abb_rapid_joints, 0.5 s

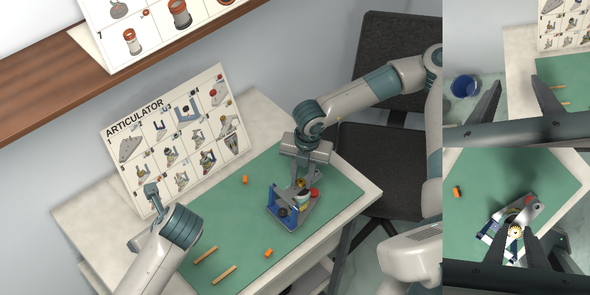R joints 120 62 -124 125 -82 77 129, 481 -349 140, 0 0 -100, -95 -30 0, 30. L joints 93 34 -62 120 -106 103 66, 615 117 343, 55 -12 -83, -22 -98 0, 60. Torso joints 711. Camera 38 586 1522, 39 -51 -77, -81 -59 -2
T_ROB_R: MoveAbsJ [120.4,62.5,-124.2,124.6,-82.4,76.8,129.4], vmax, fine, tool0;
T_ROB_R: g_MoveTo 30.5;
T_ROB_L: MoveAbsJ [93.2,33.8,-62.1,119.7,-106.2,103.1,66.5], vmax, fine, tool0;
T_ROB_L: g_MoveTo 60.4;
Set_torso [710.9];

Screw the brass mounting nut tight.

T_ROB_R: MoveAbsJ [118.2,62.9,-121.4,124.7,-83.2,78.3,63.8], vmax, fine, tool0;
